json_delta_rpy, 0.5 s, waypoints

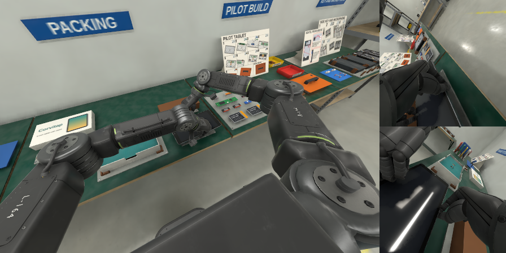R 538 -226 51, -8 1 -100, 0 100 1, 0, tips 11 35 104, 14 44 106, 5 37 57, -8 34 51, -18 34 46. L 408 -229 48, 17 0 -99, 0 100 0, 0, tips 16 -35 105, 14 -44 105, 6 -36 59, -8 -34 53, -18 -33 48. Base. Camera 124 -35 525, 57 -27 -77, -43 -91 0

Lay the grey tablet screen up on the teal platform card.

{"right": {"position": {"x": -3.9, "y": 0.3, "z": 2.0}, "rotation": {"roll": 0.0, "pitch": 0.5, "yaw": 0.3}, "thumb": {"thumb_x": 2.1, "thumb_y": 2.8, "thumb_z": -1.1}, "index": {"index_x": 1.2, "index_y": -6.0, "index_z": -2.3}, "middle": {"middle_x": 0.0, "middle_y": 0.0, "middle_z": -0.1}, "ring": {"ring_x": 0.0, "ring_y": 0.1, "ring_z": -0.2}, "little": {"little_x": 0.5, "little_y": -0.2, "little_z": 0.7}}, "left": {"position": {"x": 5.8, "y": 1.6, "z": 3.4}, "rotation": {"roll": 0.1, "pitch": -0.4, "yaw": 0.3}, "thumb": {"thumb_x": -3.0, "thumb_y": -6.8, "thumb_z": -1.9}, "index": {"index_x": 0.9, "index_y": 6.2, "index_z": -2.0}, "middle": {"middle_x": 0.0, "middle_y": -1.0, "middle_z": -0.7}, "ring": {"ring_x": 0.0, "ring_y": -1.0, "ring_z": -1.6}, "little": {"little_x": 0.1, "little_y": 0.0, "little_z": -1.6}}}
